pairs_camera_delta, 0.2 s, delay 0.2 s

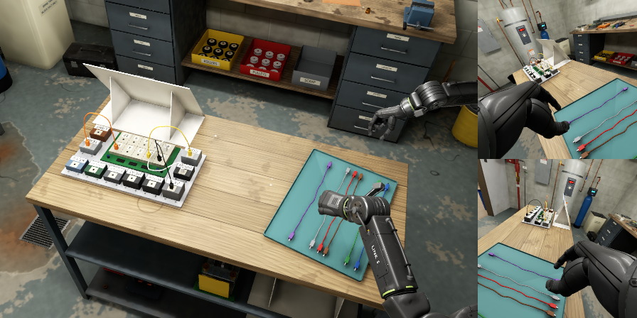R 448 -78 1375, -27 87 42, -84 -43 34, 13, tips 12 21 104, 13 58 105, 5 36 62, -8 34 56, -18 33 50. L 260 130 1175, 18 35 92, 84 42 -33, 14, tips 13 -21 104, 13 -57 105, 5 -37 62, -8 -34 55, -18 -33 50. Base. Camera 1214, 5 -67 -74

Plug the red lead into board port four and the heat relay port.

R: position x=+0 y=+0 z=-1 rotation rx=+0.1 ry=+0.0 rz=+0.0 grip=-1 thumb thumb_x=+0 thumb_y=+0 thumb_z=+0 index index_x=+0 index_y=-1 index_z=+0 middle middle_x=+0 middle_y=+0 middle_z=+0 ring ring_x=+0 ring_y=+0 ring_z=+0 little little_x=+0 little_y=+0 little_z=+0 | L: position x=+0 y=+1 z=-1 rotation rx=+0.1 ry=+0.1 rz=+0.0 grip=-1 thumb thumb_x=+0 thumb_y=+0 thumb_z=+0 index index_x=+0 index_y=+0 index_z=+0 middle middle_x=+0 middle_y=+0 middle_z=+1 little little_x=+0 little_y=+0 little_z=+0 | base forward=+25 left=-71 turn_left=+4.6
